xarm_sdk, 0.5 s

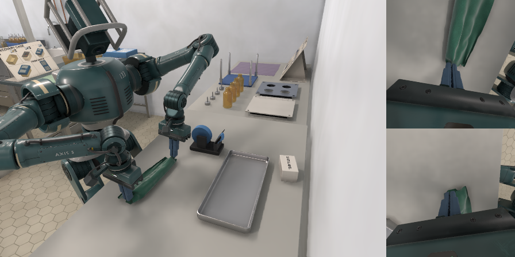R 407 -190 917, -9 8 -99, -98 -17 7, 2. L 365 57 916, -6 -10 -99, -98 -18 7, 2. Base. Camera 933 -485 1440, -57 67 -48, 77 63 -5
right.set_servo_cartesian([406.7, -190.4, 917.3, 175.7, 5.1, -80.5])
right.set_gripper_position(12)
left.set_servo_cartesian([365.2, 56.8, 916.5, 175.8, -5.2, -79.3])
left.set_gripper_position(12)
base.move(0.0, 0.0, 0.0)

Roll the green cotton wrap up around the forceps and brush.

right.set_servo_cartesian([397.0, -191.3, 902.0, 178.7, 1.3, -80.1])
right.set_gripper_position(25)
left.set_servo_cartesian([355.7, 54.0, 900.7, 178.4, -1.1, -80.0])
left.set_gripper_position(25)
